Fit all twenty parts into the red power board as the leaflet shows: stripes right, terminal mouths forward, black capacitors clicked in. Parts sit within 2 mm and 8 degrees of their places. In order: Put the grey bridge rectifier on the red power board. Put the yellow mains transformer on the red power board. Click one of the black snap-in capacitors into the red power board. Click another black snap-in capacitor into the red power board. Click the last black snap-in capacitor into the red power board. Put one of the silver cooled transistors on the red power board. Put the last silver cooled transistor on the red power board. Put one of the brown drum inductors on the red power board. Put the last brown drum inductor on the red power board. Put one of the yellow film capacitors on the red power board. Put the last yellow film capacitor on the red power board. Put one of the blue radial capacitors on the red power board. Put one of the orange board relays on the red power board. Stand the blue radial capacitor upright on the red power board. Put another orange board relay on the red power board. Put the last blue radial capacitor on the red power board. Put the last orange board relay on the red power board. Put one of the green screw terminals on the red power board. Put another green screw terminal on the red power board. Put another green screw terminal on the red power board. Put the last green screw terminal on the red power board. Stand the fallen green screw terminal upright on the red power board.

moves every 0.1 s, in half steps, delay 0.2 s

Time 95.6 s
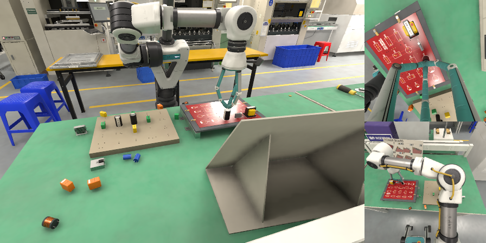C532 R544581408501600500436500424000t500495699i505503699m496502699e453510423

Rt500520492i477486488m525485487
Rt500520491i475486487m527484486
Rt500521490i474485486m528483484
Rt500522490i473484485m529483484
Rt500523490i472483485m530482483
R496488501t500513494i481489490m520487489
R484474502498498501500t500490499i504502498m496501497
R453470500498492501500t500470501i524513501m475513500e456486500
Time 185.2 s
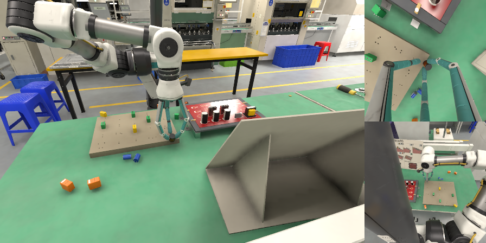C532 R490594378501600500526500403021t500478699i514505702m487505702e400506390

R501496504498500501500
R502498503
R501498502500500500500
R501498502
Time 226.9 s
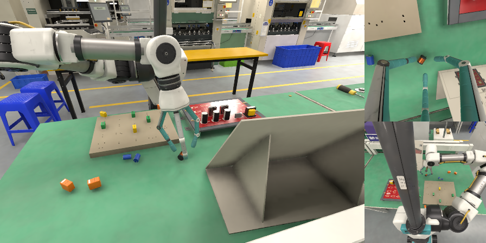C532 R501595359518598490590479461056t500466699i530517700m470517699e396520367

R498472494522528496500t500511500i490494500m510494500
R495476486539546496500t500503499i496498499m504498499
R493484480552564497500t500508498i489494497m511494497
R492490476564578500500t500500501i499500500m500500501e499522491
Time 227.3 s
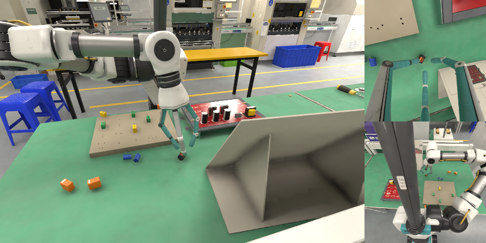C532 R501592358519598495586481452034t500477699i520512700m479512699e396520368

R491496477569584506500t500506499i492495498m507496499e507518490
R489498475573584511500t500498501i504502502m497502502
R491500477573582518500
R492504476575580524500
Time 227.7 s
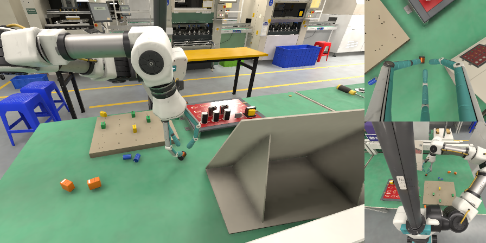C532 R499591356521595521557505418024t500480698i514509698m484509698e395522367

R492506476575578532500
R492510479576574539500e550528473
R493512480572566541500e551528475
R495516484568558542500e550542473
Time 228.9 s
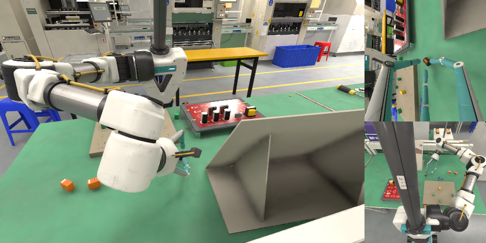C532 R497595354526561575462577449030t500478699i519511700m482511700e409537358

hold
R505506511
R510514520e494520499
R511520529500502500500e490530497
R511518529e488534497
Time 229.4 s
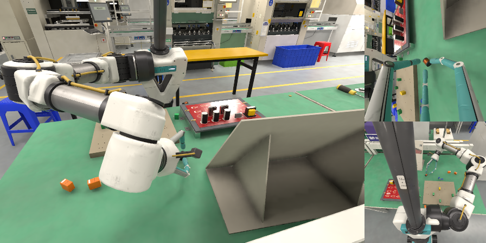C532 R497596354525561575462577449030t500478699i519511700m482511700e409538358

R509514523e493524498
R507510517
R505506511
hold
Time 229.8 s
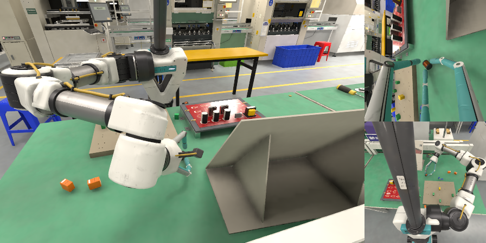C532 R499599358526561575461577450030t500478699i519511700m482511700e407542358

R501500504
hold
hold
Ri491496500m509495501
Ri492497502
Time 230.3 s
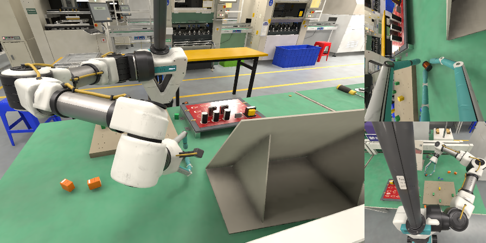C532 R499600359526561575461577450030t500478699i519510700m482511700e406542358

Rm509494500
Rm512494498
Rm513495497
Ri494498498m511498498
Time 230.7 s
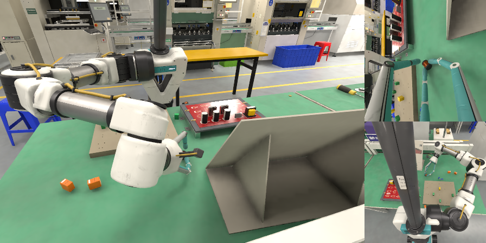C532 R499600359526561575461577450023t500478699i515508702m487506701e406542358

Ri492498498m507501499
Ri491497497m505503499
hold
hold
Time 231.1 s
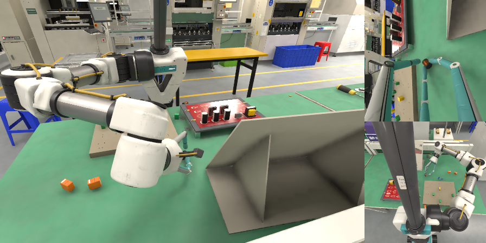C532 R499600359526561575461577450022t500478699i518508703m489504702e406542358

Ri493500497m497504498
Ri492502496m494506498
Ri491503496m495506498
Ri491501496m501502497
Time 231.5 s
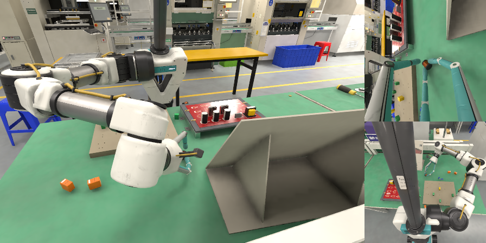C532 R499600359526561575461577450024t500478699i514507701m485508701e406542358

Ri493499497m510496496
Ri496496498m514493496
hold
Ri502498502
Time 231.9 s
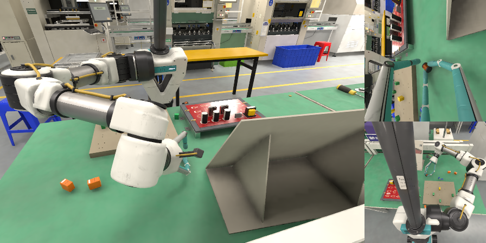C532 R499600359526561575461577450025t500478699i509509698m481512699e406542358

Ri500500503
Ri497500502
Ri491500500
Ri485499496
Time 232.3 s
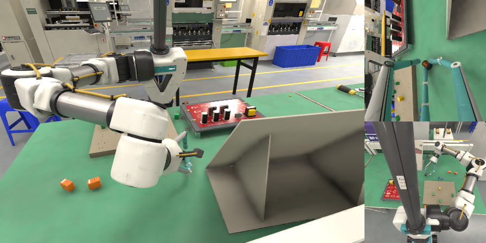C532 R499600359526561575461577450023t500478699i517507702m488507698e406542358

Ri483499495
hold
Ri513505501m492506499
Ri515504502m494506498
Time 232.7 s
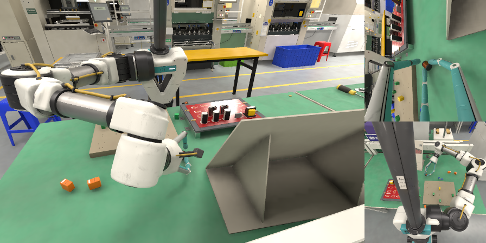C532 R499600359526561575461577450023t500478699i513509702m486506698e406542358

Ri518503502m495507497
Ri518506502m495504500
Ri513509502m497501501
Ri506513502m499499502
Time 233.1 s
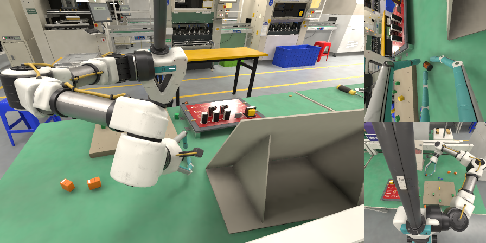C532 R499599359526561575462577450035t500478699i525508702m480513696e406542358

R501500502500500500500i498515502
R501502502i493512502
Ri488509502m500499500
Ri485508501
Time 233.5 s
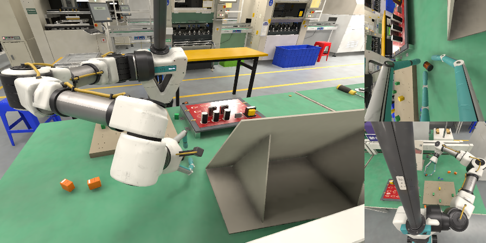C532 R499599359527561574462578450039t500478699i528510703m478513698e406542358

Ri487509499
Ri494509498
Ri504509498
Ri509504499
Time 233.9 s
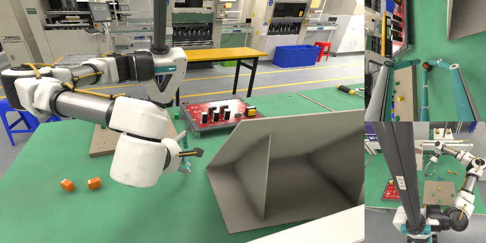C532 R499599359527561575462578450030t500478699i511512703m478512698e406542358

R500500503500498500500i515500501
R497498502497492492500i523498503
R495496504494486485500i523497503
R494496505491480477500i517499502
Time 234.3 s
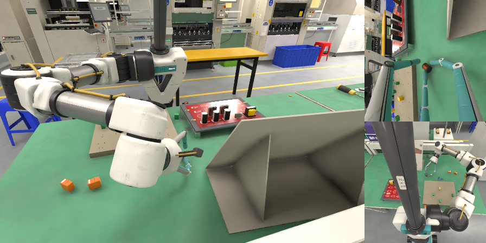C532 R499600359526561575462578450033t500478699i518511701m478512698e406542358

R492496506491480477500i502502502
R495498506493484483500i489503500m500500501
R496498505i486503497m500501501
Ri492503497
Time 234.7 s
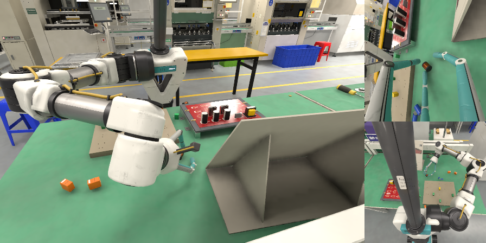C532 R498599359526561575477579443044t500478699i536510704m478512698e405544358

Ri496501497m500501501
hold
hold
Ri491495501m507496502
Rm508495502
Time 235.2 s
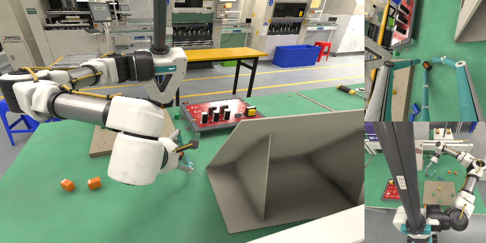C532 R497599359525562575480579442037t500478699i523513700m477513699e404544358

Ri491495501m509495501
Ri488494499m511493499
Ri488494498m512493498
Ri486494496m513493497
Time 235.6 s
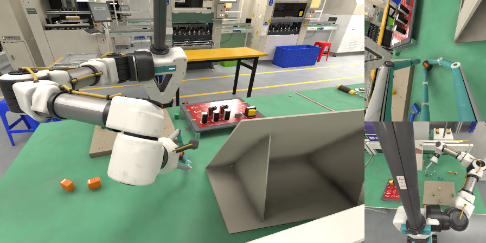C532 R497599359525562575480579442025t500478699i515508701m485509701e404544358

Ri488497497m513497497
Ri488499497m512499497
Rm512500497
hold
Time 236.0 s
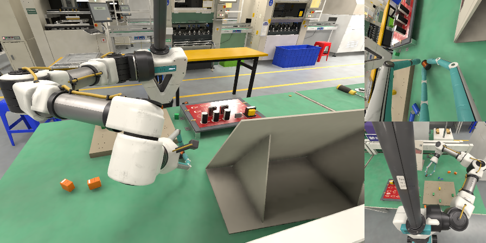C532 R497599359525562575480579442021t500478699i513504702m486504702e404544358

hold
R502482503494498499500
R502468506484494499500
R499452516465486496500
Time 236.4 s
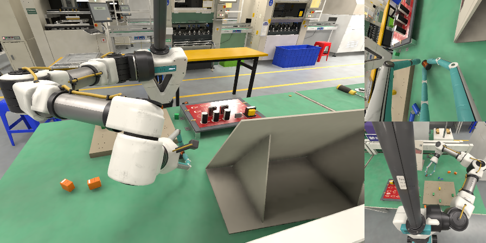C532 R497599359525562575480579442021t500478699i514505702m486505702e404544358

R496444528445476496500e471436521
R491448546425466496500e467418529
R488458558414456498500e466414535
R487474567411450503500e472416536
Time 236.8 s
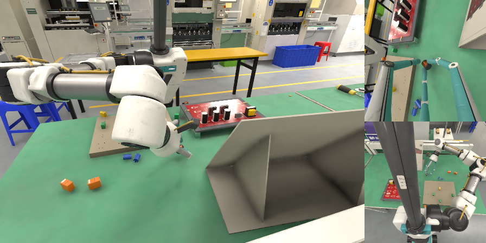C532 R496594361521575563488566426021t500478699i514505702m486505702e402539360

R485484568414450508500e488426531
R487496564427454512500
R489502555439460512500
R491514541458472511500
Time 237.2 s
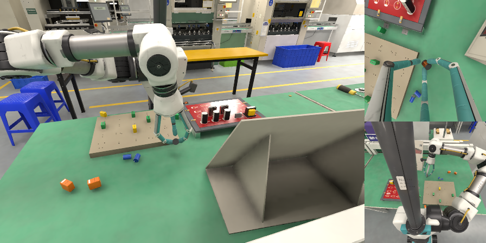C532 R493591368508597524511523403021t500478699i514505702m486505702e397524365

R494520529473482507500
R497522520
R498514514
R496504515
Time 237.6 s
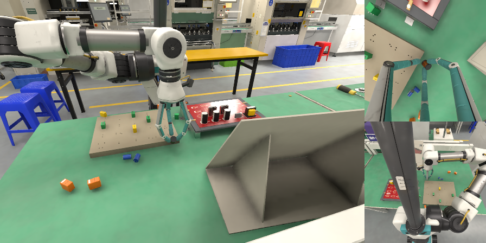C532 R491594373501600501525501403021t500478699i514505702m486505702e399518367

R496496515
R497494517
R499492516
R498492514
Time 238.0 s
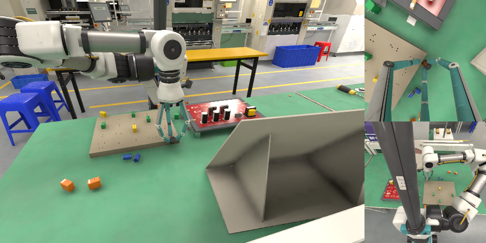C532 R490595375501600500526500403021t500478699i514505702m486505702e399518367

R499492513
hold
R500496507
hold
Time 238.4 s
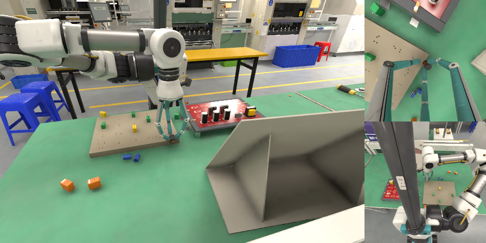C532 R490594377501600500526500403021t500478699i514505702m486506702e399517368

hold
hold
R503496498
R505496494
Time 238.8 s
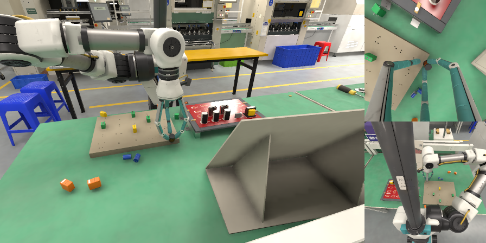C532 R490594377501600500526500403021t500478699i513505702m486506702e399517368

R507496492
R505496494
R505498496
R503500500
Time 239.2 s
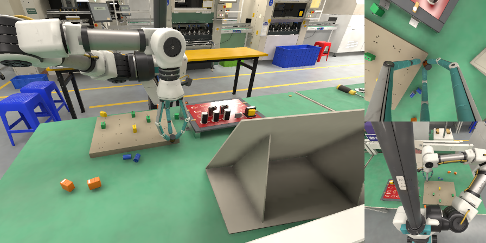C532 R490593376501600500526500403021t500478699i514505702m486506702e399517367

R502502506
R500502510
R499500513
R499498513
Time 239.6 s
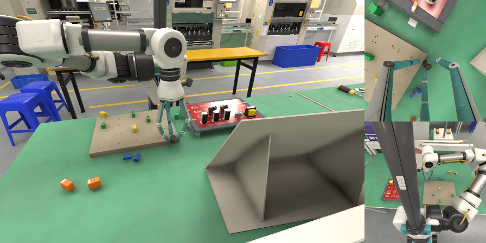C532 R491594376501600500526500403021t500478699i514505702m486506702e400517367

R498496511
hold
hold
R501498504
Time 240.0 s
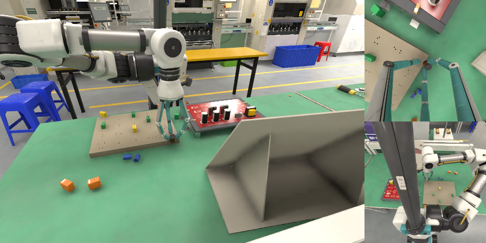C532 R490594377501600500526500403021t500478699i514506702m486506702e399517367

hold
hold
Rt500509501
hold
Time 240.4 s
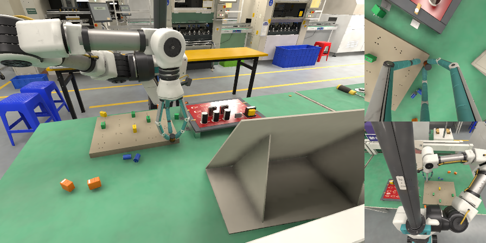C532 R490594378501600500526500403021t500478699i513506702m486506702e399517367

Rt500509500
hold
hold
hold
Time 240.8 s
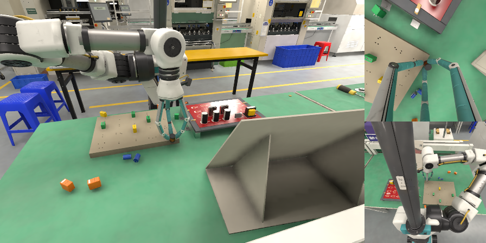C532 R490594378501600500526500403015t500488700i513506702m486506702e399517367

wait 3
R503482498e499490506
R504462492e500486507
R510432493498504501500e505470514
R518414504497508502500e515458517
R538416539491518504500
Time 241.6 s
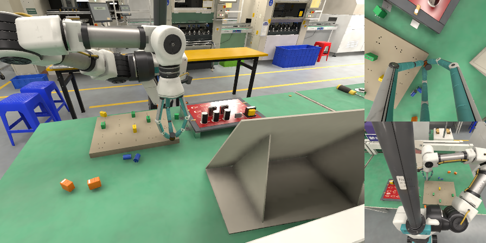C532 R490591377501600500526500403014t500489700i513505702m486506702e399516368

R558430576486530505500
R574454604481538504500
R581474617480544503500e617422531
R581490621478546501500e631436530
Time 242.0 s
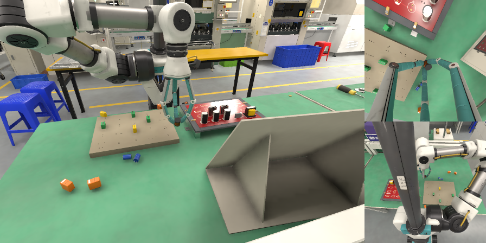C532 R496578383499600495515495401014t500489700i513505702m486506702e406506371

R583500620478546501500e643454526
R581508617480542500500e644466528
R575516609483536497500e634470538
R557534587488526497500
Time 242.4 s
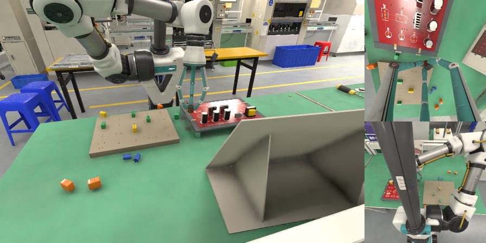C532 R509577401495598483491483402014t500489700i513505702m486506702e427494377

R536548560493518498500
R519552533
R509546516
R503530508
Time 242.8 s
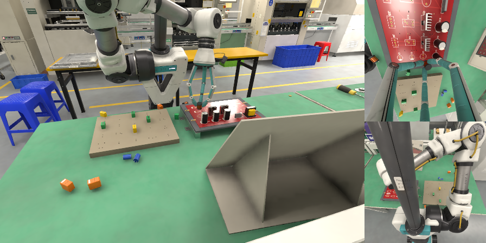C532 R517582414493597477476476406014t500489700i513505702m486506702e447489384

hold
hold
R501500502
hold
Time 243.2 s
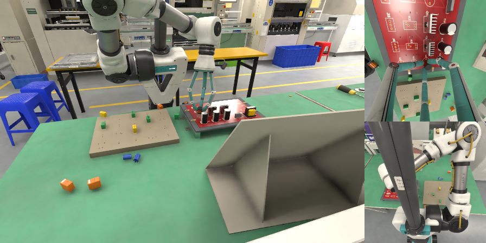C532 R518587415493597477475476406014t500489700i513505702m486506702e450490384

hold
R502500503491498501500
R504506505478494504500
R503510508469490505500
R503510508474492504500
R504508505
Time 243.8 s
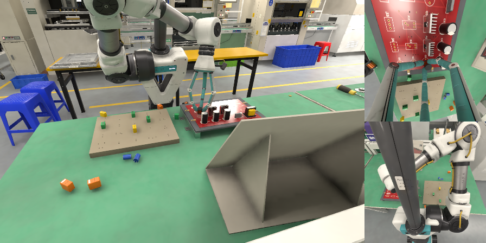C532 R518588415493596474476473407014t500489700i513505702m486506702e452489385

R501508502
R501506502
R501506502
R501506502
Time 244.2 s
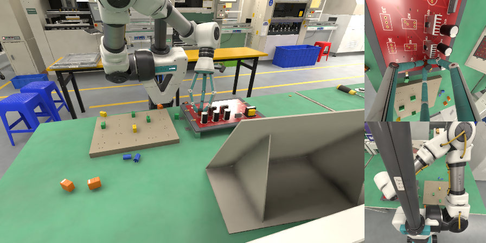C532 R518589415492592463480462410014t500489700i513505702m486506702e458486391

R501508502
R501498502
hold
hold
